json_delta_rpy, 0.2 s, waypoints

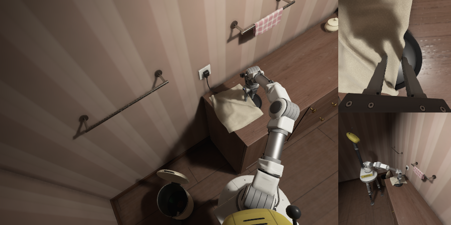R 512 -408 831, 0 0 -100, -16 -99 0, 32. Camera -9 171 1973, 55 -8 -83, -48 -85 -23

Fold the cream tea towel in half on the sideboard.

{"arm": {"position": {"x": 0.0, "y": 0.0, "z": -2.9}, "rotation": {"roll": 0.0, "pitch": 0.1, "yaw": 0.6}, "grip": 0.00}}
